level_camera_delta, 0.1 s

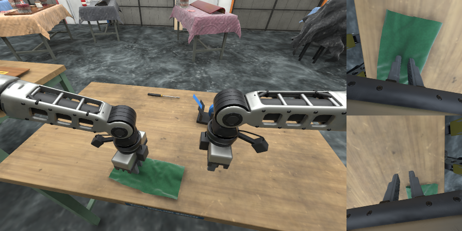R 112 395 223, 0 100 0, -17 0 -99, 21. L -118 448 238, 0 100 0, 27 0 96, 16. Base. Camera 1326, 0 68 73, 100 0 0

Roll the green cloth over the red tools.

R500500500 L501501504500500500500 B500500500
